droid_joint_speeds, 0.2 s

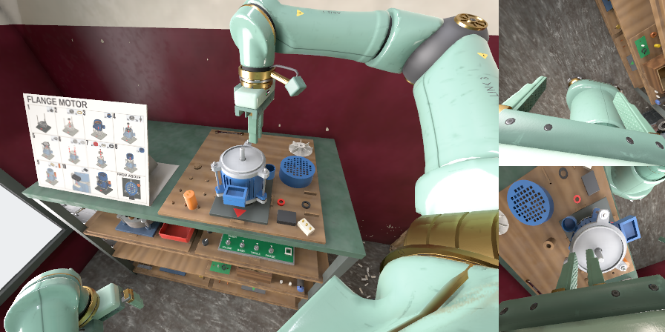R joints 131 54 -107 107 -108 115 -19, 461 -269 1081, 0 0 -100, -54 84 0, 15. L joints 14 -2 -8 112 69 -159 78, 402 191 749, 0 0 -100, 0 -100 0, 110. Torso joints 283. Base. Head -34 43. Camera 158 -47 1324, 61 -41 -68, -56 -83 0

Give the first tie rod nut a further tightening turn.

[0.14, -0.13, -0.33, -0.26, 0.18, -0.25, -2.08, 0.86, 0.00, -0.01, 0.01, 0.01, 0.01, -0.03, 0.01, 0.00, -0.002, 0.000, 0.000, 0.00, 0.00, 0.00]
